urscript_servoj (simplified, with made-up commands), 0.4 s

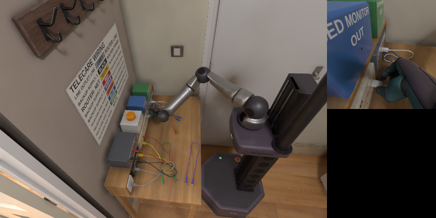R joints 42 88 62 86 45 -80 -12, 668 -157 839, 58 -7 -81, -12 -99 0, 1, tips 13 36 124, 16 59 126, 7 45 63, -10 43 56, -22 42 51. Torso joints 732. Base. Camera 394 685 1845, 14 -67 -73, -99 -14 -6
servoj([0.7353, 1.5287, 1.0786, 1.4998, 0.7934, -1.3956, -0.2078])
rq_move(252)
set_thumb([0.013, 0.036, 0.124])
set_index([0.016, 0.059, 0.126])
set_middle([0.007, 0.045, 0.063])
set_ring([-0.010, 0.043, 0.056])
set_little([-0.022, 0.042, 0.051])
set_torso([0.732])
set_base([0.000, 0.000, 0.0000])

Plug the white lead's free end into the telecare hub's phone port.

servoj([0.7381, 1.5274, 1.0778, 1.5064, 0.7866, -1.3903, -0.2022])
rq_move(255)
set_thumb([0.015, 0.045, 0.122])
set_index([0.017, 0.049, 0.123])
set_ring([-0.011, 0.044, 0.055])
set_base([0.000, 0.000, 0.0004])
